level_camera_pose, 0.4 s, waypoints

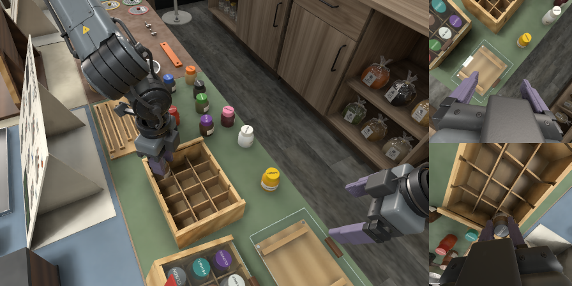R -115 527 374, 0 100 0, -33 0 -94, 33. L 246 447 215, -36 91 23, 54 0 84, 94. Base. Camera 1415, 1 77 64, 100 -1 0
R471632344500600500467500406033 L561612304464591523554500584094 B500500500

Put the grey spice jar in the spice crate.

R471633344500600500467500406000
